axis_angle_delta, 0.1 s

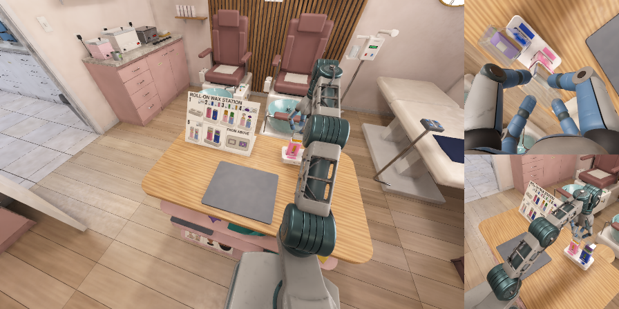R 707 66 1079, 0 0 -100, -9 100 0, 52, tips 0 -34 157, 26 0 156, 0 37 157, -26 0 155. Base. Camera 16 188 1566, 64 21 -74, 31 -95 0

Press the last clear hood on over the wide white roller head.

position: 0.0 0.1 -1.1; rotation: -0.02 -0.99 0.17 0.3; gripper: 3.8; thumb: 0.0 3.2 -1.6; index: -3.6 0.0 -2.4; middle: 0.0 -4.8 -2.9; ring: 3.5 0.0 -2.3
base: 0.0 0.0 0.0
